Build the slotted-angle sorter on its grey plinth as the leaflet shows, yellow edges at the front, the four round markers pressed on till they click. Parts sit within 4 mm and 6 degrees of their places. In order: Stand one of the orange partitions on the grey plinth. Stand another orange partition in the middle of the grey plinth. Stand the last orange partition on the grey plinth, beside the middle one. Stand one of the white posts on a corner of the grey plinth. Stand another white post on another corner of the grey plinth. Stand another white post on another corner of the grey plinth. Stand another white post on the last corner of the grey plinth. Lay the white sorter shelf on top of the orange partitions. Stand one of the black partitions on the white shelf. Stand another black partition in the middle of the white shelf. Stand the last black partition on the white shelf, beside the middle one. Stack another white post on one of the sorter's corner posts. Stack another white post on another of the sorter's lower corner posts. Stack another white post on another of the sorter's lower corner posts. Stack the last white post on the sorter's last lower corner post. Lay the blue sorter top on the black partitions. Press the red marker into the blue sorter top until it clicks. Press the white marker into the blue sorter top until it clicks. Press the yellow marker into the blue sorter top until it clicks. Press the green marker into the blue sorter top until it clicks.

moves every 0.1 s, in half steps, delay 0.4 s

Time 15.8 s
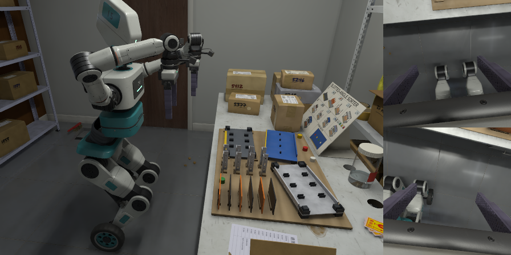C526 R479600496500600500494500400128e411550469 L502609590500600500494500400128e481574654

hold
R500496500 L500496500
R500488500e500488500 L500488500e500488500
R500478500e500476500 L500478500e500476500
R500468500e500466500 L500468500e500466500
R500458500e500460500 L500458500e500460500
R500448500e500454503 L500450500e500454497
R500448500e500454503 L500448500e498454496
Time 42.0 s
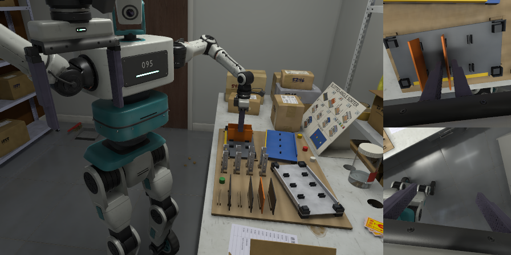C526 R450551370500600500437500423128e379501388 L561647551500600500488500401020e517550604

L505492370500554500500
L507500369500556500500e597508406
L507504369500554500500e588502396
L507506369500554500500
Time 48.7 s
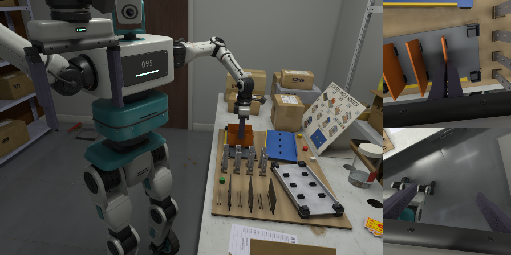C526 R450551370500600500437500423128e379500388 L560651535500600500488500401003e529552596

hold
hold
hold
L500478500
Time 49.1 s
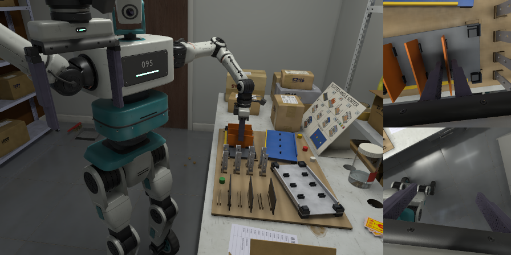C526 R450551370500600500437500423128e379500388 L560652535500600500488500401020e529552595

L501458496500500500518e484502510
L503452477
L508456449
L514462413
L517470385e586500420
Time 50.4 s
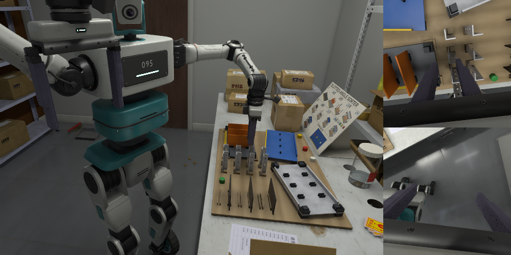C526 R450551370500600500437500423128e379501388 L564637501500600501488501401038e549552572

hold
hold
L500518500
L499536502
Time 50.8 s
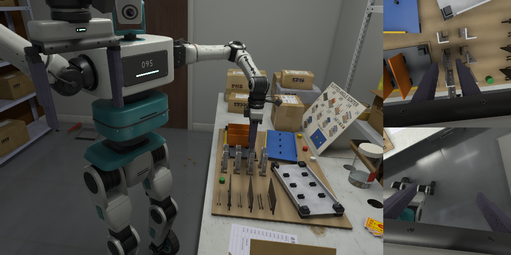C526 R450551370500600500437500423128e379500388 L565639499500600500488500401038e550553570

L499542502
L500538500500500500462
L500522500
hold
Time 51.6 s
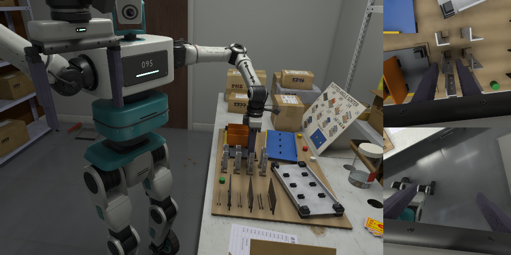C526 R450551370500600500437500423128e379501388 L564648499500600500488500401038e551555568

hold
L500480500
L502454501500502500500
L504424511499506502500
L504408527499514502500
L506412549500526500500
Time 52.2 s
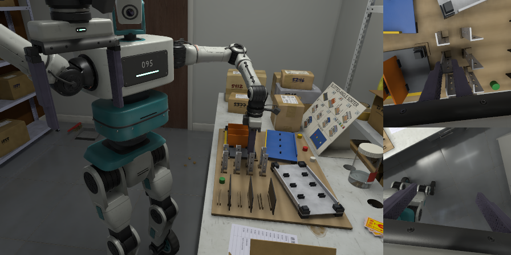C526 R450551370500600500437500423128e379501388 L564648499500600500488500401021e551555569

L510428573502538501500
L517454599502552501500
L522478621500564500500
L523492630501568498500
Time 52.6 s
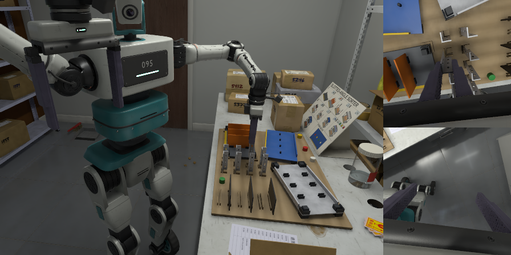C526 R450551370500600500437500423128e379501388 L565636501500600499484499401021e548552574

L523498633501570498500e421510562
L523500633503570500500e427514549
L523502633503570500500e430514541
L523504630501570498500e441510532
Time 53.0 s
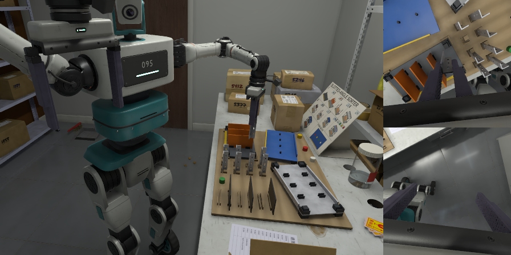C526 R450551370500600500437500423128e379501388 L569622522500600499448499415021e535551590

L521508626501570498500e450508524
L520518615503564500500
L519530600503554500500
L515548579501542498500
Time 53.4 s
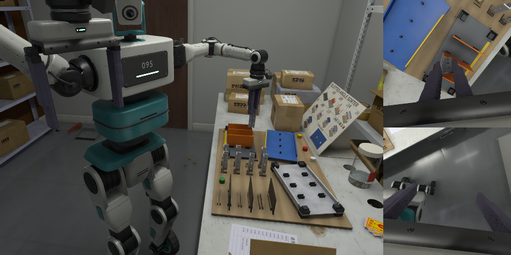C526 R450551370500600500437500423128e379501388 L574622551500600499412499452021e519553602

L511558556501530498500
L507554529501518498500
L502540510501508498500
L500522503
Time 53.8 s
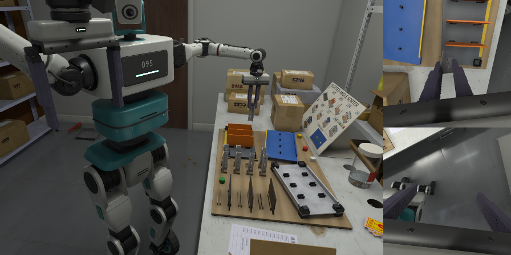C526 R450551370500600500437500423128e379501388 L579626576499600499400499497021e511554606

hold
hold
hold
L500510497
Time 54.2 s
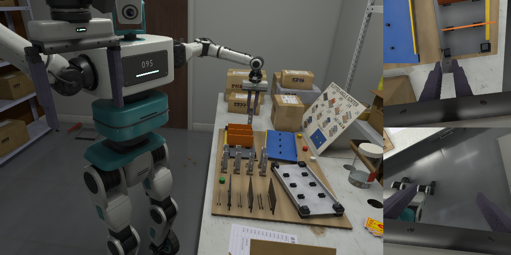C526 R450551370500600500437500423128e379501388 L580637584499600500401499512021e511554606

L500520497501500498500
L500522500e497508500
L500518500
L500516500
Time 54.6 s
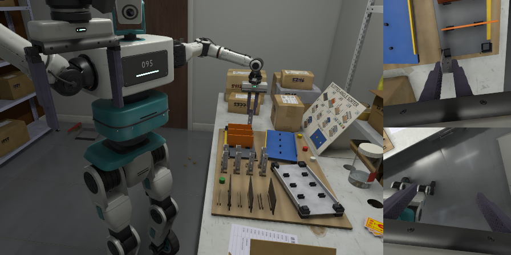C526 R450551370500600500437500423128e379501388 L580638584500600500401500512021e511554606

L500518500500500500515
hold
hold
L500502500
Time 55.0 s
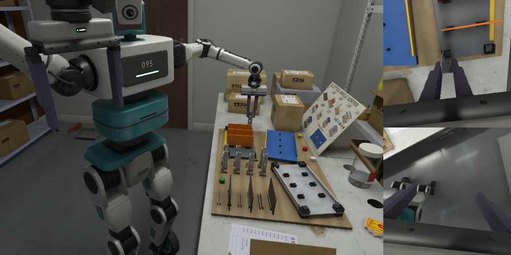C526 R450551370500600500437500423128e379501388 L580643584500600500401500512021e511555606

hold
hold
hold
hold
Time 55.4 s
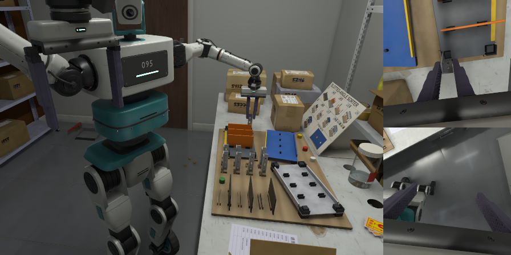C526 R450551370500600500437500423128e379501388 L580644584500600500401500512025e512555606

L500478500
L498458499500500500505
L490450484
L482452462
L466466428
L450480400499500502497e497504500
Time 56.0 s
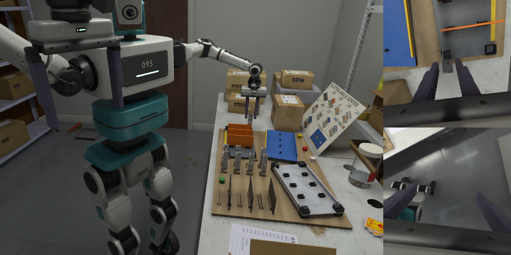C526 R450551370500600500437500423128e379501388 L580643584500600500401500512036e511555606

L441494385e507504498
L440502381e522498492
L437506378e538496485
L438506377e553494476
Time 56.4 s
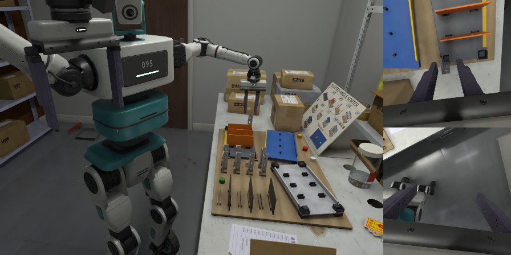C526 R450551370500600500437500423128e379501388 L576633575501600500401501512041e509554607

L439506378e568494465
L439506378e579494454
L440508381
L443510386
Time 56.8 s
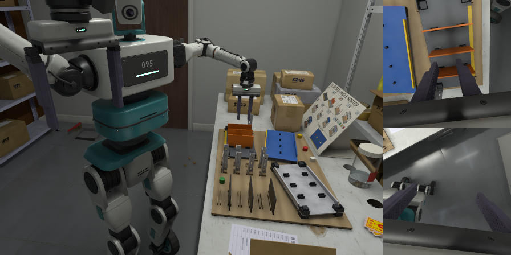C526 R450551370500600500437500423128e379501388 L563633550501600500401501512038e513554605

L449512399
L454514411
L468518435
L480518461
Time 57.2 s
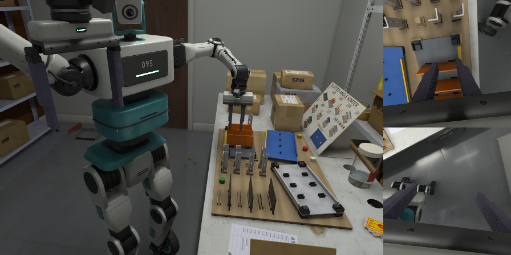C526 R450551370500600500437500423128e379501388 L549634524501600500401501512038e530552595

L491512482
hold
hold
hold
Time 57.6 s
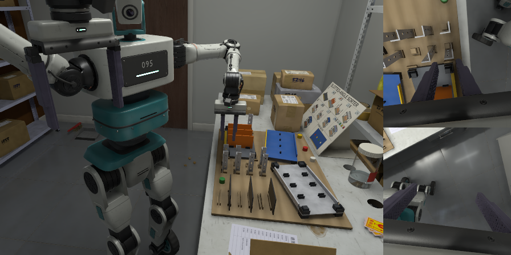C526 R450551370500600500437500423128e379501388 L539637505501600500401500512038e546552578

L500520500
L500538500e506502492
L500542500
L500534500500500500462
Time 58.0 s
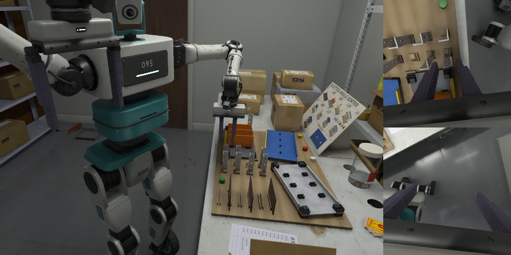C526 R450551370500600500437500423128e379501388 L538639503500600500401500512038e547553575

L499522502
hold
hold
hold
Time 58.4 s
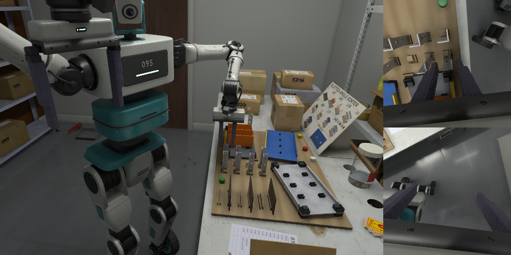C526 R450551370500600500437500423128e379500388 L538645503500600500401500512038e548553573

hold
hold
hold
L500480500
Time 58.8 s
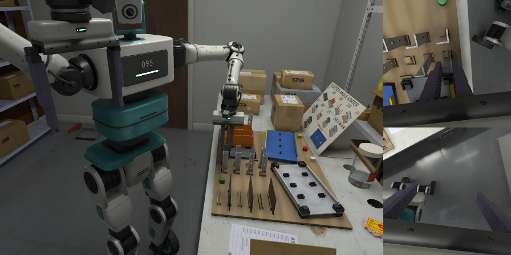C526 R450551370500600500437500423128e379500388 L538648503500600500401500512021e548554573

L502456504
L504428524
L506412549
L511416579
L515432605
L518450620e372520602
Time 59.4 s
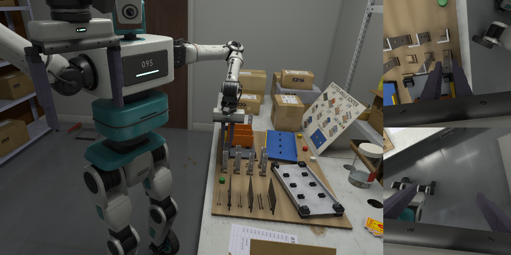C526 R450551370500600500437500423128e379500388 L538643503500600500401500512021e547553575

L517464628e366532582
L517476630
L519484632
L517492630
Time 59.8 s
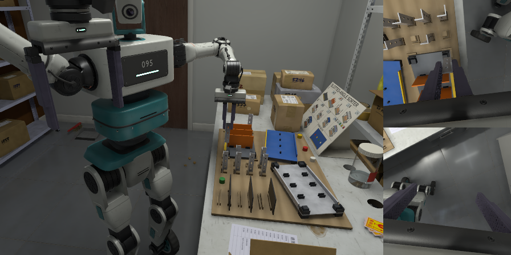C526 R450551370500600500437500423128e379500388 L541626519500600499401500512021e531552594

L517498628e406516517
L518508620
L515518611
L513530598
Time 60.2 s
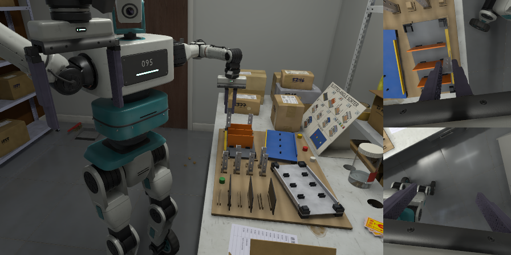C526 R450551370500600500437500423128e379500388 L545620547500600499401500512021e502558609

L511542584e466506501
L511554563e480512499
L507560542e491512498
L505554522
